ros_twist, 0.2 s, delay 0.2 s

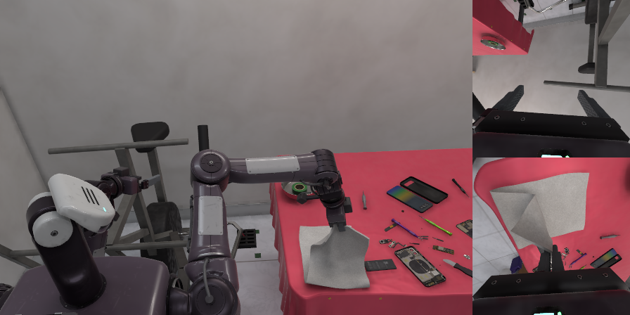R 454 -576 149, 13 -28 -95, 97 -14 18, 3. L 575 40 302, 87 -32 -37, 34 94 0, 110. Camera -370 -326 940, 85 5 -53, 1 -100 -9

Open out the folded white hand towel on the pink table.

right_twist: {linear: {x: 0.176, y: -0.030, z: -0.070}, angular: {x: 0.03, y: 0.11, z: 0.35}}
right_gripper: {position: 0.001}
left_twist: {linear: {x: 0.000, y: 0.000, z: 0.000}, angular: {x: 0.00, y: 0.00, z: 0.00}}
left_gripper: {position: 0.110}
